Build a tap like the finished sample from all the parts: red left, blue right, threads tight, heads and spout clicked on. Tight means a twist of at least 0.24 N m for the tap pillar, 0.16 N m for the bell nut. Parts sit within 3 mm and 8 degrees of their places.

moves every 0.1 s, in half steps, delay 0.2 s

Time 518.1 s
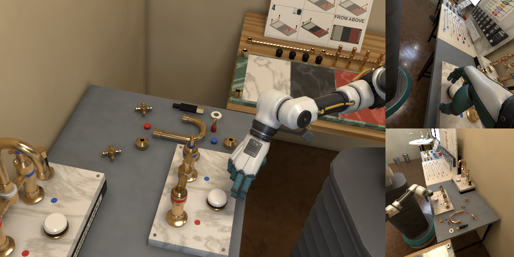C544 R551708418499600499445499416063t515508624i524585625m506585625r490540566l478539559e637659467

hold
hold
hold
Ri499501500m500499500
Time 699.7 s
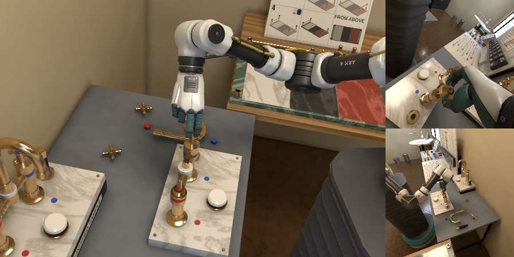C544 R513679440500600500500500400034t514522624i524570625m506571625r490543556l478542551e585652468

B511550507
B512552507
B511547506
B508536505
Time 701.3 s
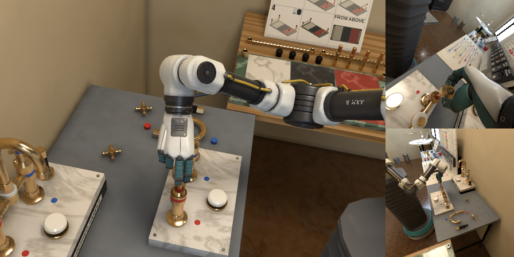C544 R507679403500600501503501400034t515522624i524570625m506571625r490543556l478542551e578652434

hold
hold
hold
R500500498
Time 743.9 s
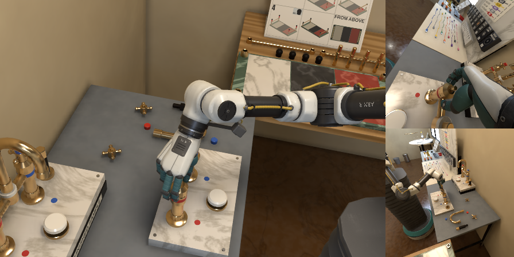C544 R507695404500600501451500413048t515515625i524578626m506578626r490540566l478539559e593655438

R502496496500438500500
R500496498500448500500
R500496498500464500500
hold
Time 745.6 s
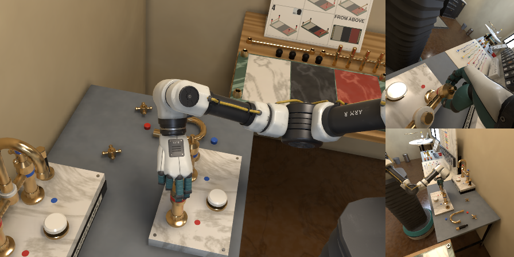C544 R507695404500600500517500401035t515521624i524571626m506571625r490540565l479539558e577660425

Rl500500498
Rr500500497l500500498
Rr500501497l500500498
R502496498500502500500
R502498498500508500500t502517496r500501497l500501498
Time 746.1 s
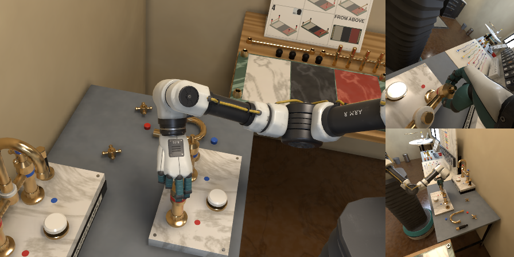C544 R507695404500600500517500401034t515522624i524571625m507571625r490540560l479539554e577660425

R502500498500514500500
R502500498502520500500
R502498498502530500500i498491498m499491498r500501499l500501499
R502498498500540500500
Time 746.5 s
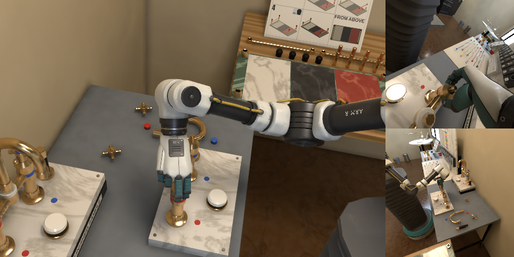C544 R507695404500600500512500401034t515522624i525571625m507571625r490541557l479540552e578659426

R502498498500548500500
R502500498500552500500
R502500498500554500500
R502500498500554500500
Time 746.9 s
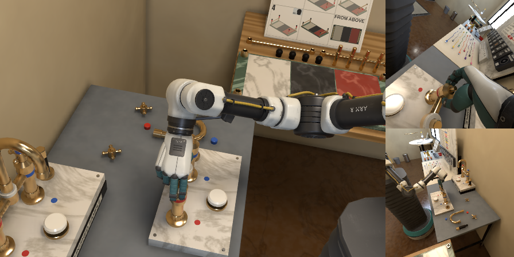C544 R507695404500600500483501401034t514522624i524571625m506571625r490542557l478541551e585658432

R502500498500554500500
R502500500500552500500
R502500500500552502500
R502500498500554500500
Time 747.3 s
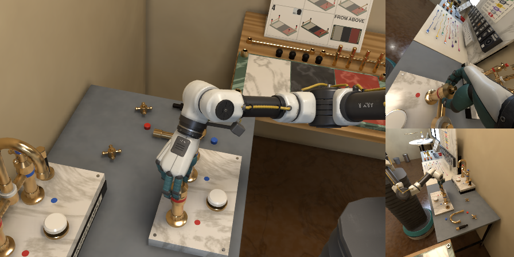C544 R507695404501600500452500412034t514522624i524571625m506571625r490542557l478541551e594655438

R502500498500556500500
R502500498502558500500
R502500498502564500500
R502500498502574500500
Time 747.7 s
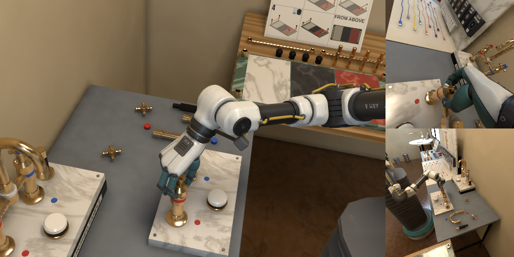C544 R507695404500600499421500439034t514522624i524571625m506571625r490542557l478541551e601655439

R500500498500582500500
R500500498500586500500
R500498498500588498500
R500498498502588498500
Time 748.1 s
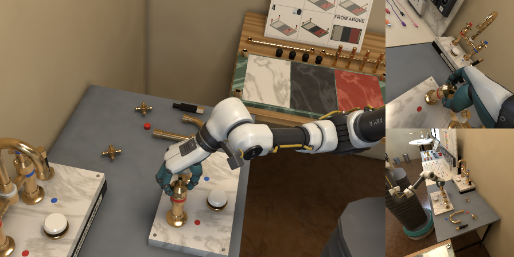C544 R507695404500600499401500485034t515522624i524571625m506571625r490542557l478541551e606666428

R500498498502588498500
R502498498502588498500
R502498498502588498500
R500498498502588498500
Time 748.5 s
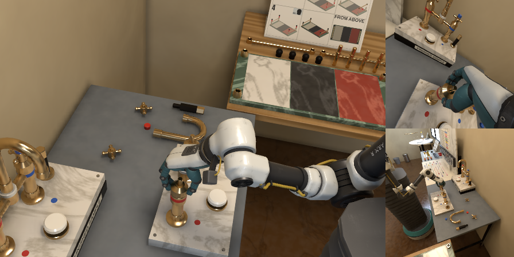C544 R507695403500600499407500536034t515522624i524571625m506570625r490542557l478541551e603679400

R500498498502586498500
R500498500500586498500
R502498500500580498500
R502498500502566500500
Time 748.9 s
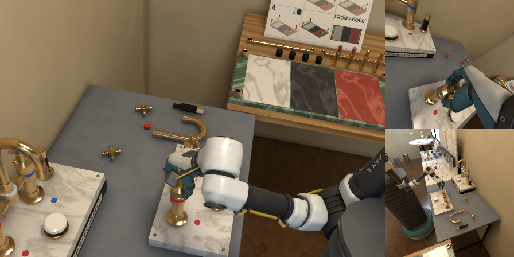C544 R507695403500600499449501586034t515522624i524571625m506570625r490542557l478541551e594681380

R500498498502546500500
hold
hold
R502498500500500500500
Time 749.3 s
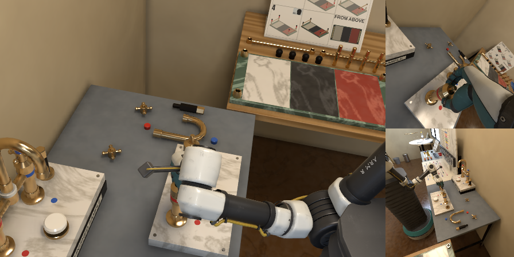C544 R507695403499600500488500599034t515521624i524570625m506570625r490542557l478541551e584678374

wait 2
Rt501511498i499495499m500496499
Rt500502500i500499500m500499500
Rt500498500i500502500m500502500
Rt500497500i500504500m500504500
Rt500495500i500507500m500508500r500499501l500499501
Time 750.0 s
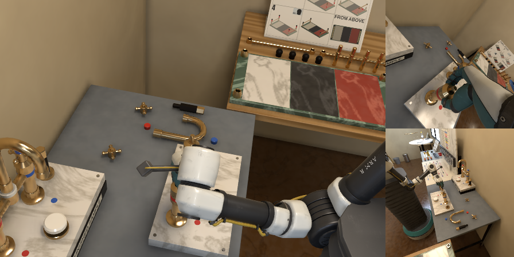C544 R507695404499600500488500599036t515520624i524571625m506570626r490542557l478541551e584678374

Rt500495500r500500503l500499504
Rt500498500r500499503l500499503
Rr500499507l501499506
R500496496500496500500t500501500
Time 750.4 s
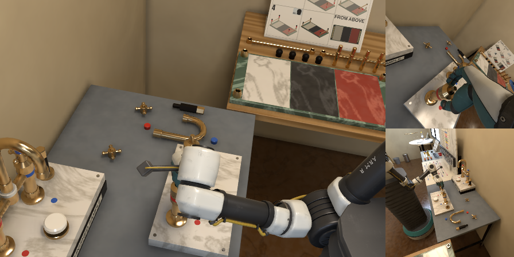C544 R507695404500600500488500599048t515515624i524577625m506578626r490542558l478540553e584678374

R500496496500486500500l501499504
R500498498500472500500r500500502l500500502
R502498500500458500500r500500502
R502498500500440500500
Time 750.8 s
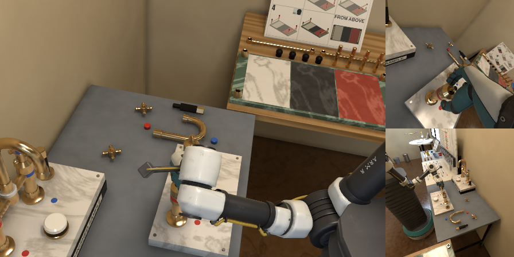C544 R506695403500600500482500598048t515515624i524578625m506578626r490540565l479539559e584678374

R502498498500416500500
R502496498500400500500
R502496498500390502500
R502496498500388502500
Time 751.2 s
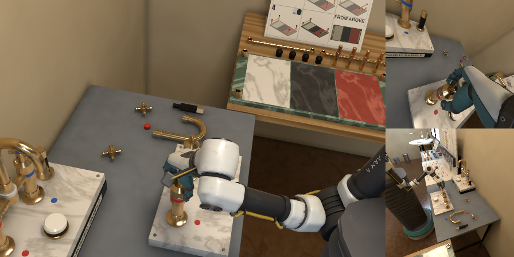C544 R507696404501600500440501580048t515515624i524578625m506578626r490540566l479539559e592681379

R500496498500388502500
R500496498498392500500
R500496496498394500500
R502496496498394500500
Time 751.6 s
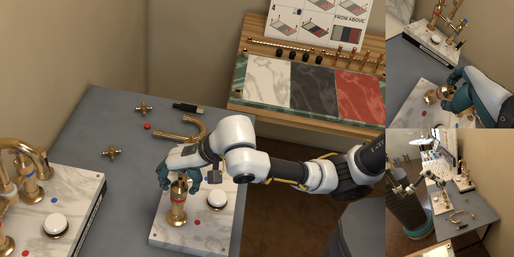C544 R507695404500600501401500517048t515515624i524578625m506578626r490540566l479539559e604678404

R500496496498400500500
R500496498498410500500
R498496498498420500500
R500496498498428500500
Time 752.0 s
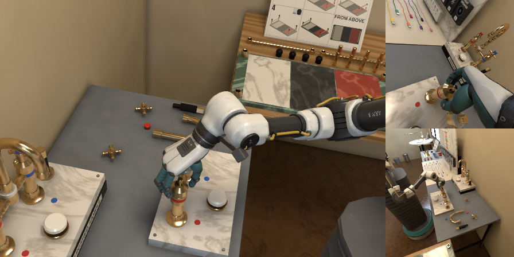C544 R507696404500600501414501449048t515515624i524578625m506578626r490540566l479539559e604661434

R500496498498432500500
R498496498498434500500
R498496496500432498500
R500496496500432498500
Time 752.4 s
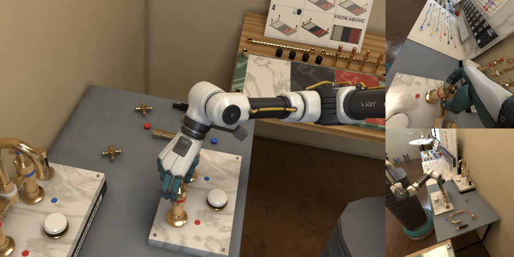C544 R508695404500600501444500417048t515515624i524578625m506578626r490540566l479539559e597654439

R500498496500432500500
R500498498500434500500
R500498498500446500500
R500496496500460500500
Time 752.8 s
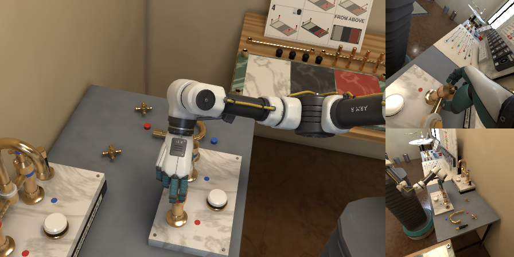C544 R507696404500600500493500400048t515515624i524578625m506578626r490540566l479539559e585658432

R502496496502480500500
R502496498502492500500
hold
hold
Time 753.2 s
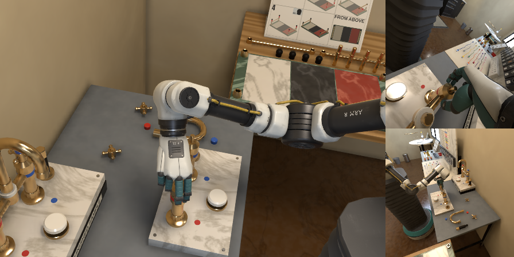C544 R507695404500600500516500401048t515515624i524578625m506578626r490540566l479539559e577660425

Rt500502500i500499500m501498500
Rt500505500i500495500m501495500
Rt500505500m500495500
Rt500505500i500495500m500494500
Rt500504500i500495500m500494500
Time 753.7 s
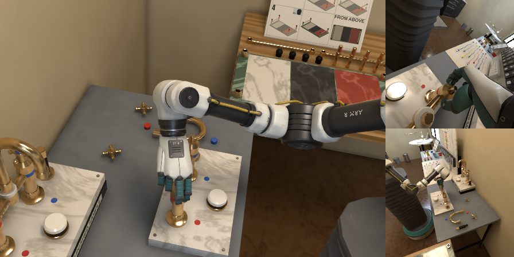C544 R507695404500600500517500401045t515517624i524576625m507576626r490540566l479539559e577660425

Rt500499500i500495500m500494500
Rt500501500i500499500m500499500
Rt501508498i499497499m500497498r500500499l500500499
Rt501516497i499495499m500495498r500500497l500500497
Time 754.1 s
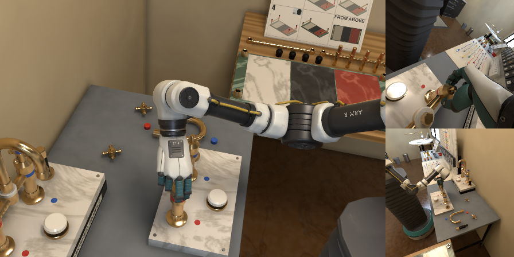C544 R507695404500600500517500401037t515519625i524571626m506571626r490540566l479539559e577660425

Rt502520496i499492498m500492497l501500497
Rt502518496r500500497
Ri499491498m499490497r500500497l501501498
R502496498500502500500l500500498
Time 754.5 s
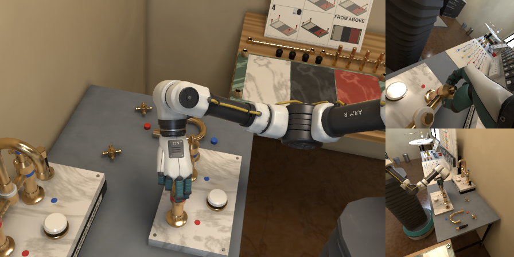C544 R507695404500600500517500401034t515521624i524571625m507570625r490540564l479539557e577660425

R502498498500506500500r500500497l500500498
R502498498500512500500m500491497r500500497l500500498
R504498498500520500500
R504498498500526500500r500501497l500501498
R504498500500538500500
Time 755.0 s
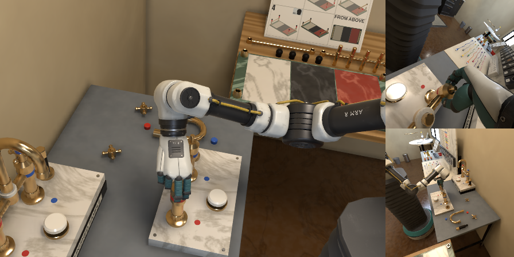C544 R507696404500600500514500401034t515521624i524570625m506570625r490540560l479540554e578660426

R502498500500546500500
R502498498500552500500t503518496r500501499l500501499
R502498498500552500500
R502498498500554500500
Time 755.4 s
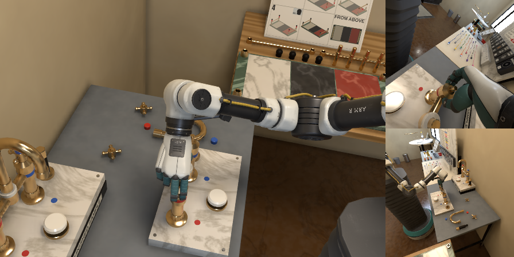C544 R507696404500600500489500401034t514521624i524570625m506570625r490541557l479541552e584658432

R502498498500554500500r499501499
R502498498500554500500
R502500498500554500500
R504500498500554500500
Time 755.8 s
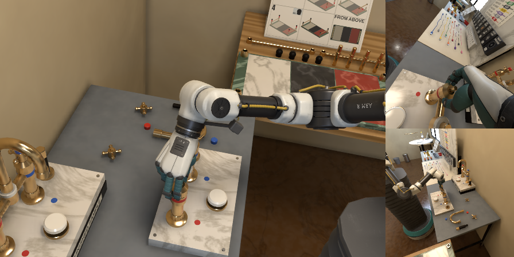C544 R507696404500600500454500411034t514522624i524570625m506570625r490542557l478542551e593656438

R504500498500554500500
R502500500502558500500
R502500498502564500500
R502500498502572500500
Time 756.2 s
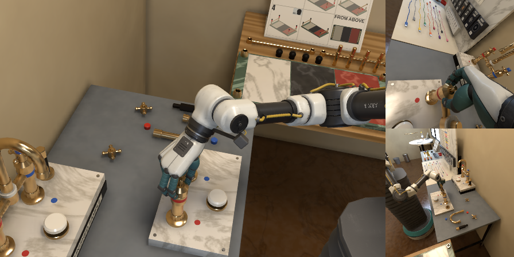C544 R507696404500600500426500433034t514522624i524570625m506570625r490542556l478542551e601656439

R500500498500580500500
R500500498500586500500
R498500498502588500500
R500500498502586500500
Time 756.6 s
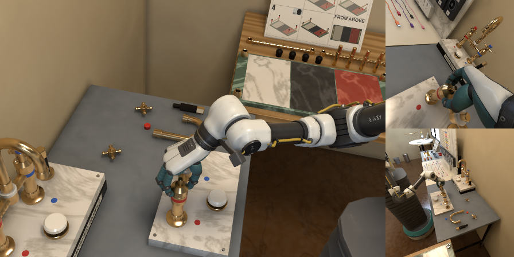C544 R507696404500600499403500475034t514522624i524570625m506570625r490542556l478542551e606666428

R500500498502588498500
R500500498502588498500
R500500496502590498500
R498498496502588498500
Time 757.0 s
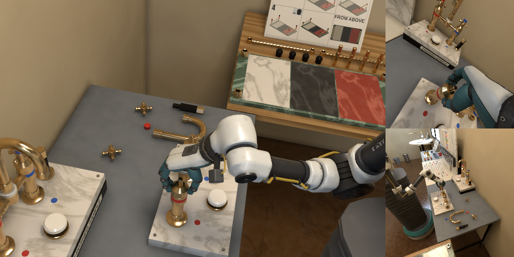C544 R507696404500600499405500533034t515521624i524570625m506569625r490542556l478542551e604679402

R498498498500588498500
R498498498500588500500
R498498498502584500500
R500498498502570498500
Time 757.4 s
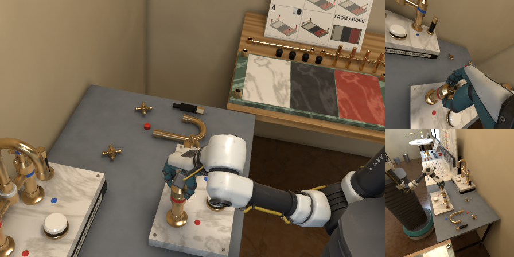C544 R507696404500600499440501580034t514521624i524570625m506569625r490542556l478542551e594681381

R500498498500550498500
R500498500500528498500
hold
R500498498
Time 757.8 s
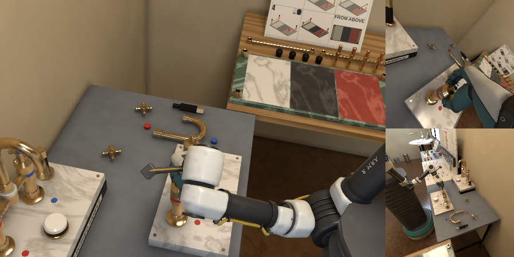C544 R507696404499600499481501598034t514521624i524570625m506569625r490542556l478542551e585679375

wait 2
Rt502513498i499494499m500495499
Rt501504500i500498500m500498500
Rt500499500i500501500m500501500
Rt500497500i500503500m500503500
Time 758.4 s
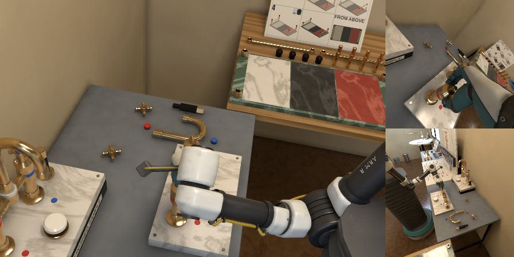C544 R507696404500600499489501599035t514520624i524570625m506570625r490542556l478542551e583678374

Rt500495500i500506500m500507500r500500501
Rt501495500i500507500m500508500r500499504l500498504
Rt501497500i500505500m500505500l500499503
Rt501500500r501497504l501497504
R502496496500498500500r500499505l501499504
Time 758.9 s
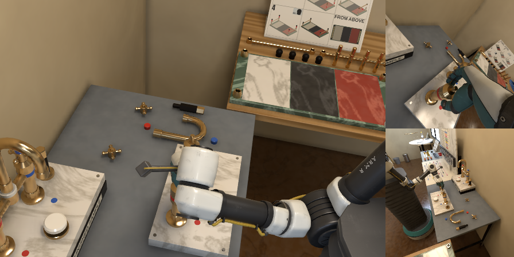C544 R506696404500600499489501599047t514515624i524577625m506577625r490542559l478540553e583678374

R502496496500488500500l501499504
R502496498500474502500r500501503
R502496498500460502500r500500502
R502498498500446500500r500500502l500500501
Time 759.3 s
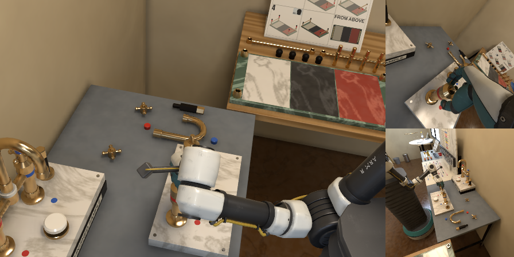C544 R506696403500600499483501599047t515516624i524578625m506578625r490540564l479539558e584678374

R502496500500422500500
R502496500500402500500
R502496500502390502500
R502496498500386502500
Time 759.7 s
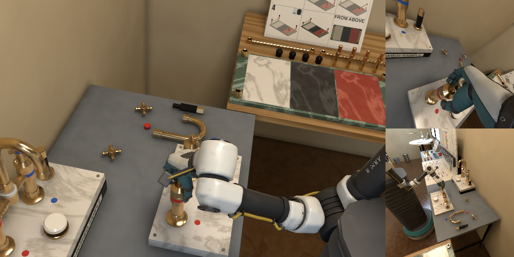C544 R507696403501600499443501582047t515516624i524578625m506578625r490540566l479539559e592681378

R502496498500386502500
R500496496500388500500
R500496496498390500500
R500496496498394500500
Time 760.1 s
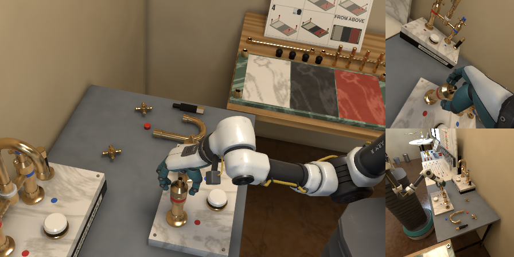C544 R507696404500600501402500519047t515516624i524578625m506578625r490540566l479539559e604679403

R502496498498400500500
R500496498498410500500
R498496498498420500500
R498496498498428500500
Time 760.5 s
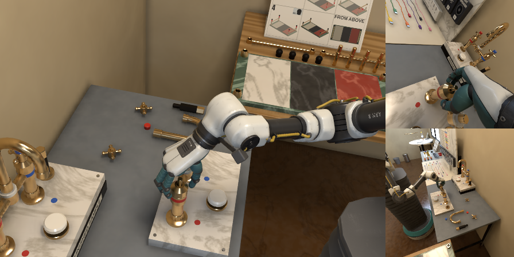C544 R507696404500600501409501458047t515516624i524578625m506578625r490540566l479539559e605662433

R498498498498430498500
R498498498498432498500
R500498498498432500500
R500496498500432500500
